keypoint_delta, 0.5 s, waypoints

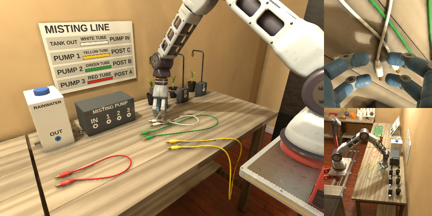R -19 413 798, -6 97 -22, -11 -23 -97, 22, tips 18 -19 130, 18 19 131, -18 18 131, -18 -19 130. Base. Camera 443, -1 42 91, 100 2 0

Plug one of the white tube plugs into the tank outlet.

R494528493502499500512503508t500500500i500500500m500500500r500500500 B500500500
